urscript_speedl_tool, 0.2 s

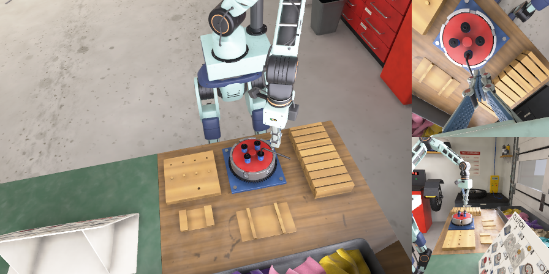R 124 740 556, 0 100 0, 43 0 90, 0. Base. Camera 903, -10 77 62, 99 13 0

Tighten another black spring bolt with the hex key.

speedl(in_tool([-0.017, 0.016, 0.082, 0.00, 0.00, 0.00]), a=5)
rq_move(255)
set_base([0.000, 0.000, 0.00])
